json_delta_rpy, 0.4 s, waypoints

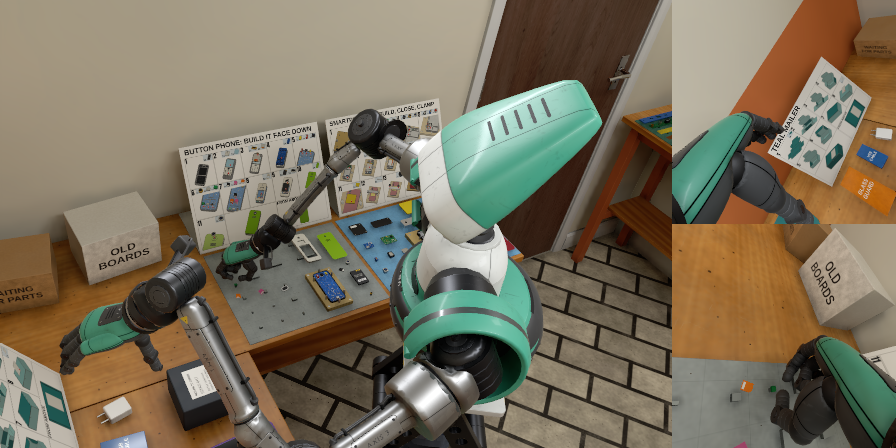R 476 -348 843, 2 -4 -100, 100 2 2, 3, tips 17 34 106, 18 60 108, 6 44 74, -10 40 66, -21 39 60. L 530 276 1293, 0 0 -100, -100 0 0, 96, tips 15 12 123, 21 -106 124, 4 -106 125, -13 -107 122, -28 -104 102. Base. Camera 237 854 2098, 0 -76 -64, -99 -8 11

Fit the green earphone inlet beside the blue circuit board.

{"right": {"position": {"x": -2.3, "y": 0.4, "z": -1.1}, "rotation": {"roll": 3.5, "pitch": 0.1, "yaw": -26.0}, "grip": 0.04, "thumb": {"thumb_x": -0.1, "thumb_y": -0.1, "thumb_z": 0.1}, "index": {"index_x": -0.1, "index_y": 0.2, "index_z": 0.1}, "middle": {"middle_x": -0.1, "middle_y": 0.1, "middle_z": -0.2}, "ring": {"ring_x": -0.9, "ring_y": 0.1, "ring_z": -0.3}, "little": {"little_x": 0.4, "little_y": 0.1, "little_z": -0.3}}, "left": {"position": {"x": 0.2, "y": 0.4, "z": -0.3}}, "base": {"forward": 0.0, "left": 0.2, "turn_left": 0.0}}
